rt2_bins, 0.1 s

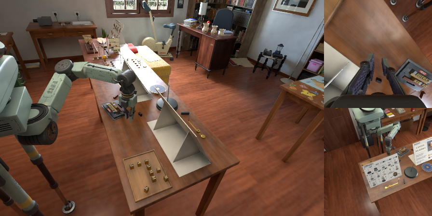R 637 57 110, 0 1 -100, -71 70 1, 20. Base. Camera 457 -680 746, 37 71 -60, 90 -42 6

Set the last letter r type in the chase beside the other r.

0 130 110 128 128 128 139 213 128 128 128
